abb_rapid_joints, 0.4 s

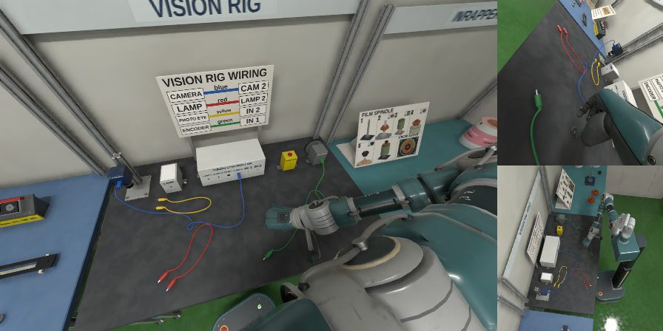R joints 23 88 -81 130 -8 -19 44, 298 -238 66, 21 -12 -97, 58 81 3, 10, tips 15 29 125, 15 65 125, 6 43 74, -10 40 66, -22 39 60. Torso joints 846. Base. Camera 119 -42 713, 57 -30 -77, -47 -88 0
MoveAbsJ [22.6,88.4,-81.0,130.5,-7.9,-19.1,44.3], vmax, fine, tool0;
g_MoveTo 10.0;
Set_thumb [15.5,29.2,124.6];
Set_index [15.1,65.1,125.2];
Set_middle [6.4,43.3,74.0];
Set_ring [-9.8,40.2,65.8];
Set_little [-21.5,39.0,59.5];
Set_torso [845.9];
Set_base [0.0,0.0,0.0];

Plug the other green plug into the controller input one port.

MoveAbsJ [19.9,87.5,-79.9,132.3,-10.1,-23.4,70.1], vmax, fine, tool0;
g_MoveTo 10.2;
Set_thumb [15.9,29.3,124.6];
Set_index [14.7,65.1,125.1];
Set_middle [6.4,43.7,73.8];
Set_little [-21.4,39.1,59.5];
Set_base [0.1,0.0,0.0];
